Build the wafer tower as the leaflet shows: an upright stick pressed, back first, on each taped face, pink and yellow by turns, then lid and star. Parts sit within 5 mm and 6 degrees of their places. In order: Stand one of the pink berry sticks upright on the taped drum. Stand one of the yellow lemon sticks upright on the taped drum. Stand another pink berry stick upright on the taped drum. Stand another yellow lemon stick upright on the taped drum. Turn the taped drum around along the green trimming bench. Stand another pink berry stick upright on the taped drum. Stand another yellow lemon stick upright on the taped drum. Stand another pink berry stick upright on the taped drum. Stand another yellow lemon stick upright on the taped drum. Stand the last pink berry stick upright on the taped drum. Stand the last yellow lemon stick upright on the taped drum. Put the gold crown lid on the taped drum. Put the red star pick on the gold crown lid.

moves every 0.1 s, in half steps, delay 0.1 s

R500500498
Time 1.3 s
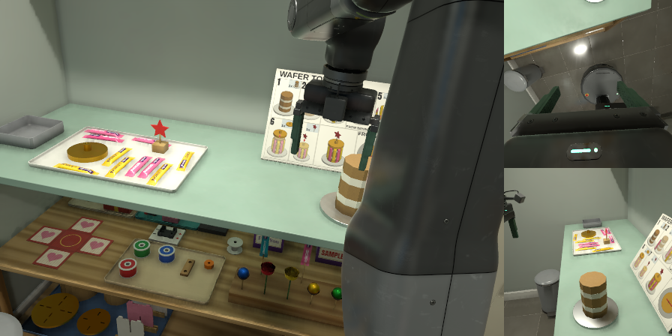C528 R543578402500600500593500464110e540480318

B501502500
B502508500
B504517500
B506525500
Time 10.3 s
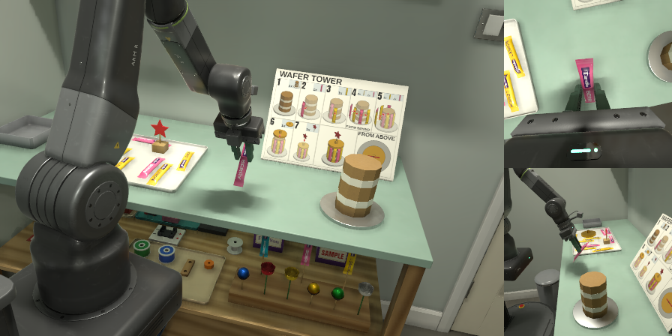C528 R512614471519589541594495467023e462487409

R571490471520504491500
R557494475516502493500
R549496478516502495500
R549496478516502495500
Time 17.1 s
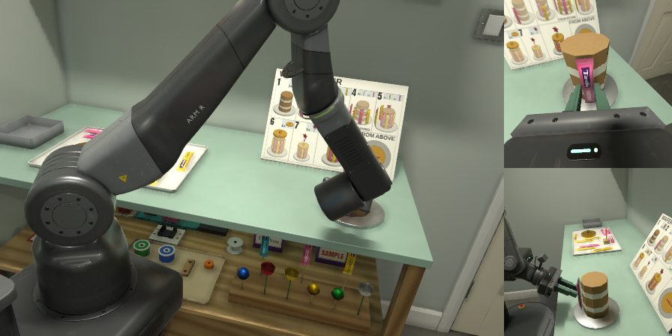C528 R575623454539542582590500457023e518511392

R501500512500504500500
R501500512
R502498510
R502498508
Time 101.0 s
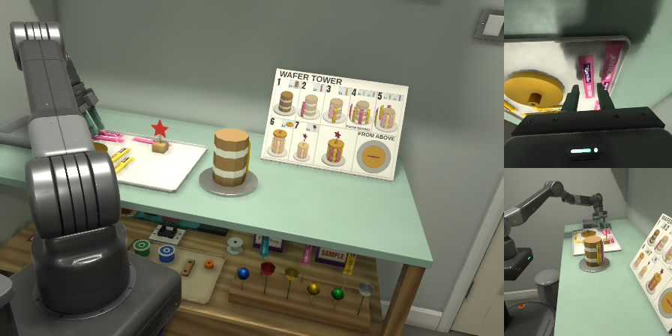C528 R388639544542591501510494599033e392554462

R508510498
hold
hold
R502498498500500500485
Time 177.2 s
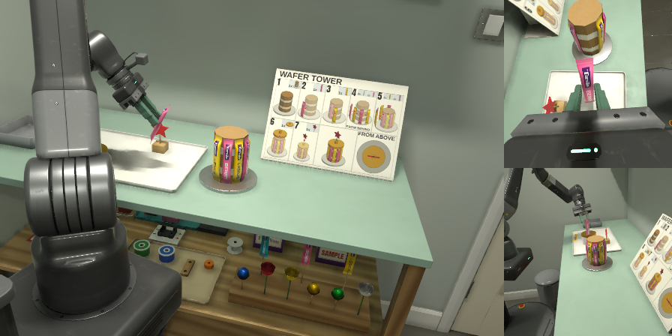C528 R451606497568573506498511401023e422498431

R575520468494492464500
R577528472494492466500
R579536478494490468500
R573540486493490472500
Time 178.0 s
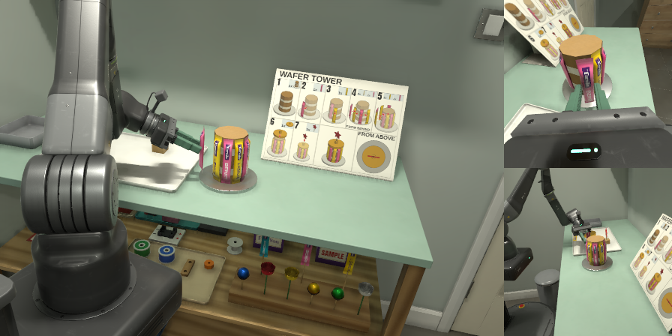C528 R478621492590543512514500401023e429512450

R520506499
R512500499
R508500500
hold
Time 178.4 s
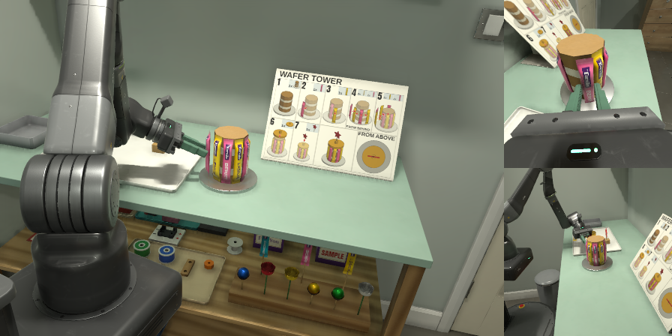C528 R481622492590542512514500401023e431513451

hold
hold
R502500504500504500500
R504502508500510500500
R508502504
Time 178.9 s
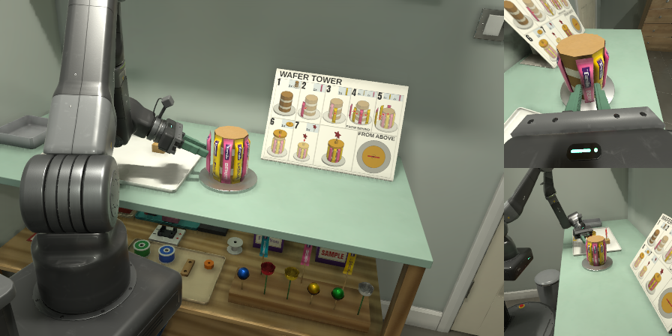C528 R482622493590542510512500401023e431515452

R510500500
R512500499
R512502501
R510502502
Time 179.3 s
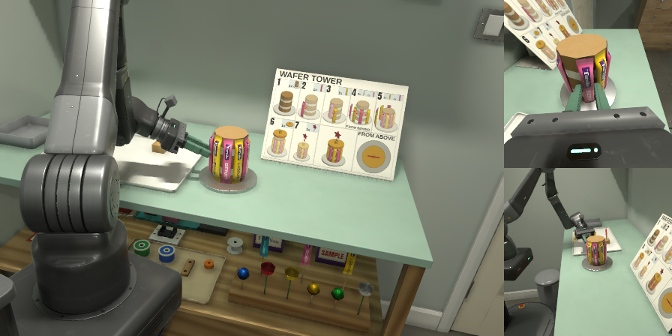C528 R484623494590542508509500400023e433515453

R508500500
R508500498
R508502498
R506504498
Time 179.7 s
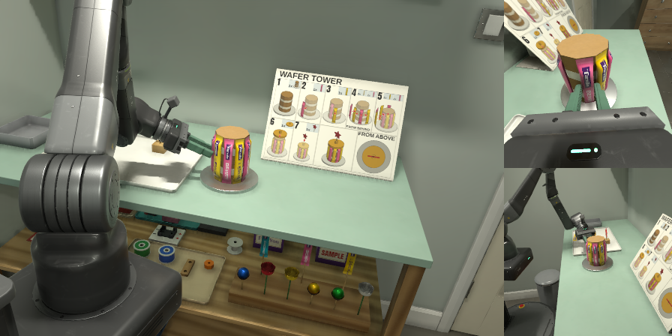C528 R485623495590542509510500400023e433515453

hold
R504506498
R506508498
hold
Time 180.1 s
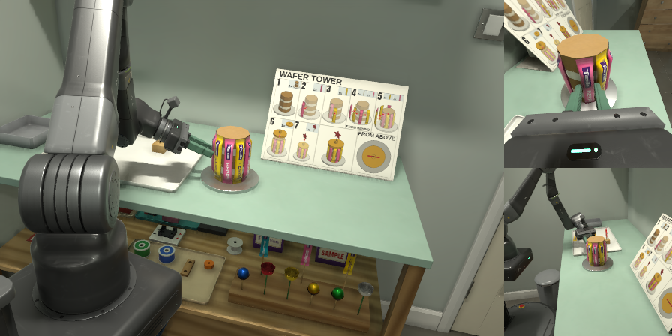C528 R485623495591541509510500400024e433516454

R506506500
hold
R506504500
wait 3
R504502498500502502500
R500498498500504502500
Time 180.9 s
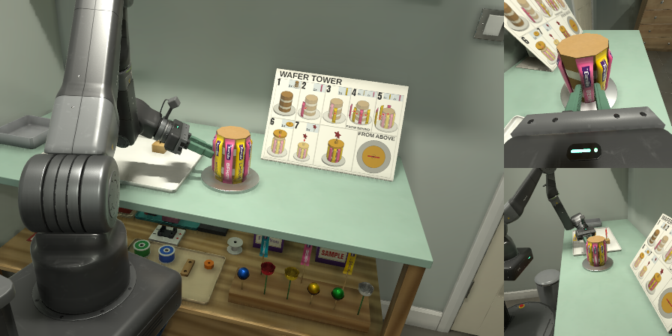C528 R485623495591541509510500400023e434516454

R498496496
R492494494
R485494489
R483494487
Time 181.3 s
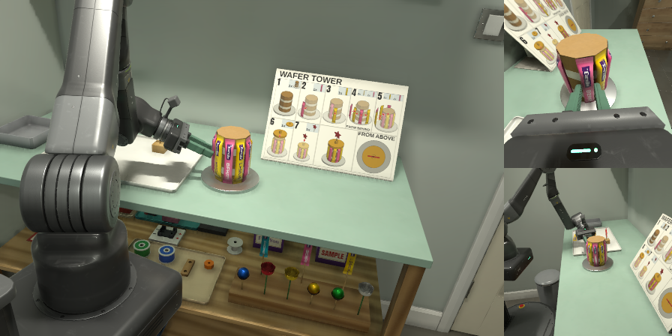C528 R484623494590542507508500400023e432515453

hold
R500498498
R506500502
R508502502
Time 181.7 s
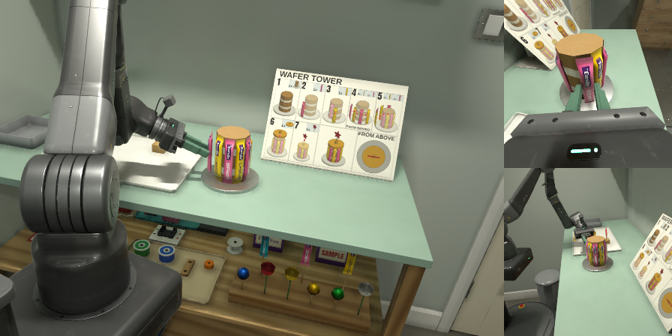C528 R483622493590542507508500400023e431515453

R506500500
hold
hold
hold
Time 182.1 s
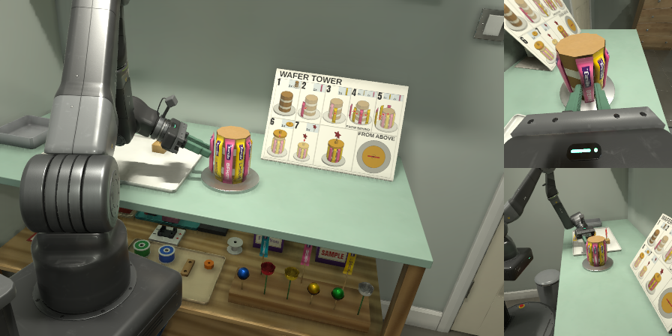C528 R483622494590542507508500400023e432515453

R504500500
R508500500
R512500499
R512500499
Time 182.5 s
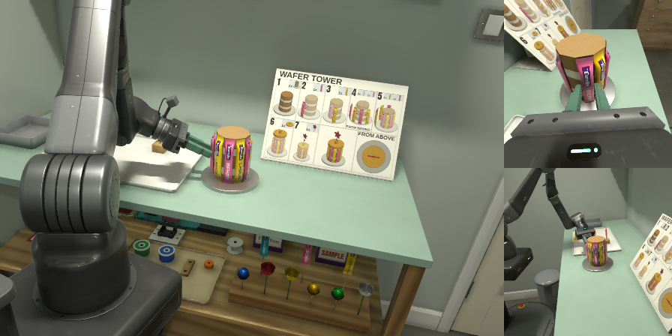C528 R485623494590542507508500400023e433515453

R508500500
R506500500
R508502498
R508502498
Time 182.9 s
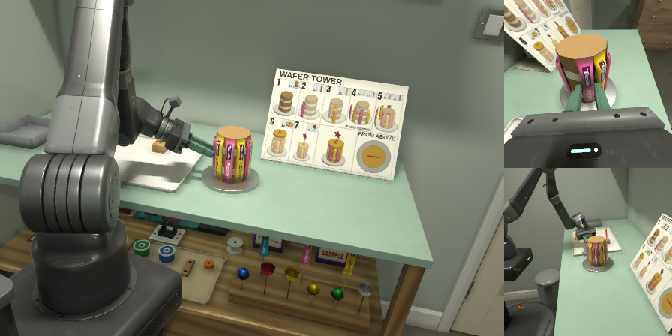C528 R486623494591542507508500400023e434516454

hold
R506504496
R504506496
R504508496
R506508498500502502500
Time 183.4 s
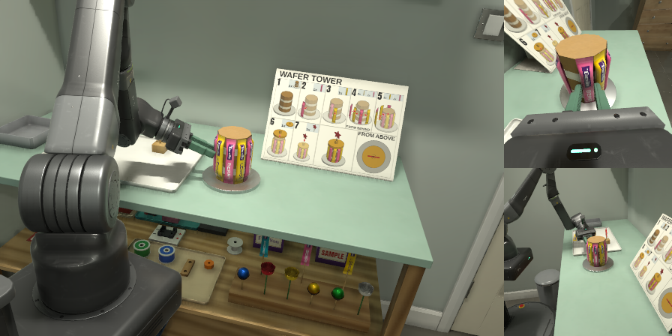C528 R486623494591541508508500400024e434516454

R508506498
R508506498
hold
hold
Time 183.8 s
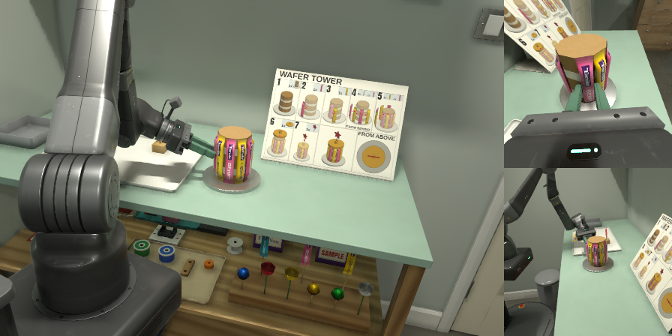C528 R487623494591541507508500400023e434516454

R506506496500500502514
R506506496500500502507
hold
hold
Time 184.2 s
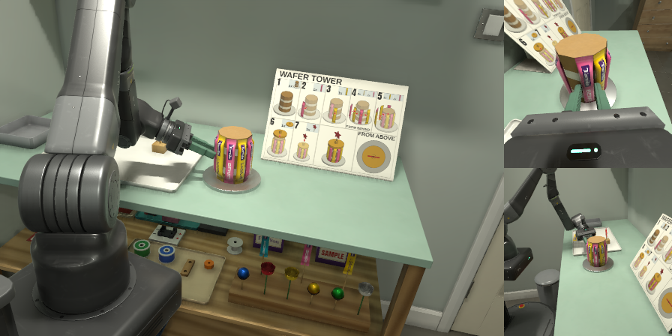C528 R487624494591541507508500400034e435517455

hold
hold
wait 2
R496496496
R488494495
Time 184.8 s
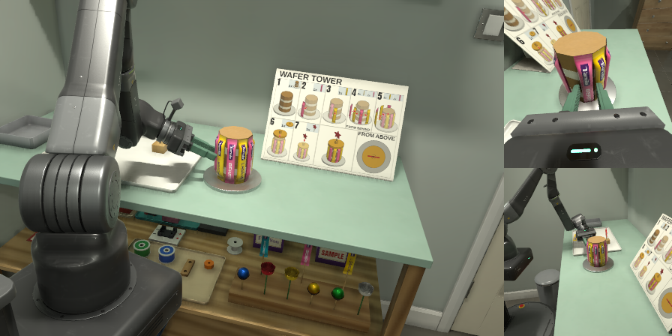C528 R487624494591542507508500400030e435516454

R478492493
R472488493500500502500
R472484493500502510500
R474482493501502518470
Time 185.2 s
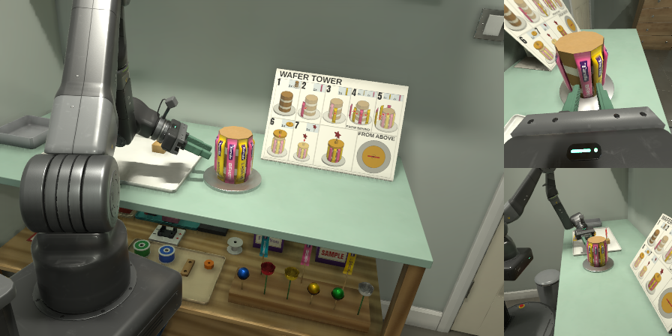C528 R482622493590543507507500400030e431513451

R470484493503504526500
R462488492503504530500
R454492492504504532500
R447496490504504534500
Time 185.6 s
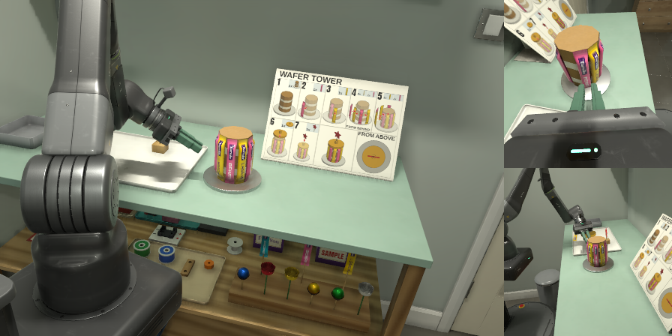C528 R473619492578562506504504400000e429505442

R444498493504506536500
R444500495504506538500
R444500495504504538500
R442498493504504536500
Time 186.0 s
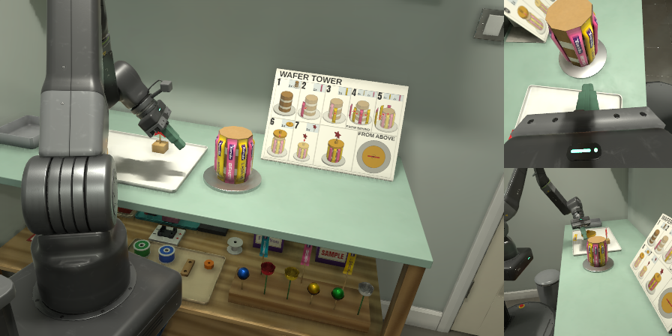C528 R462619491561579505499507400000e428498433

R440500493504504536500
R442504493504506536500
R442506493502506536500
R442506493504504538500
